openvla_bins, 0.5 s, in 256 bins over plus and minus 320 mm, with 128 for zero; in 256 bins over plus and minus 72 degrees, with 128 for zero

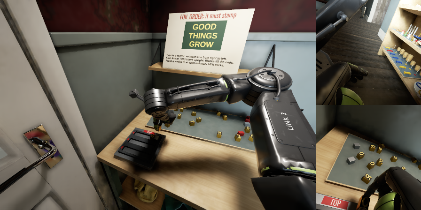R 5 94 551, -17 78 60, 55 -43 72, 9, tips 15 30 124, 17 63 125, 6 45 62, -10 43 56, -22 42 50. L -306 940 173, -18 90 -41, -96 -8 26, 96, tips 15 12 123, 21 -106 124, 4 -106 125, -13 -107 122, -28 -104 102. Base. Head -26 31. Camera 1297, 0 -86 -51

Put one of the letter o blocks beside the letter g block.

111 135 127 128 111 118 0 128 128 128 128 128 128 128 128 128 128 128 128 128 128 128 128 128 128 128 128 128 255 128 128 128 128 128 128 128 128 128 128 128 128 128 128 128 128 128 128 128 128
